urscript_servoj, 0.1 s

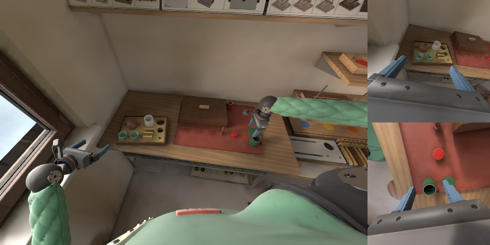R joints 38 82 -71 116 68 -64 -38, 525 -531 151, 0 0 -100, 97 -24 0, 69. L joints -20 12 15 140 43 -67 -24, 532 295 287, 78 -37 -50, -43 -90 0, 110. Torso joints 915. Base. Head -13 52. Camera 129 -21 867, 60 -14 -79, -22 -97 0
servoj([0.6658, 1.4362, -1.2315, 2.0310, 1.1911, -1.1237, -0.6641]) # right
rq_move(95) # right
servoj([-0.3492, 0.2083, 0.2588, 2.4516, 0.7520, -1.1635, -0.4120]) # left
rq_move(0) # left
set_torso([0.915])
set_base([0.000, 0.000, 0.0000])
set_head([-0.2259, 0.9086])

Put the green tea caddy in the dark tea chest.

servoj([0.6308, 1.4818, -1.2442, 1.9975, 1.2101, -1.0527, -0.7259]) # right
servoj([-0.3483, 0.2085, 0.2587, 2.4510, 0.7515, -1.1641, -0.4114]) # left
set_base([0.000, 0.000, 0.0001])
set_head([-0.2237, 0.9082])
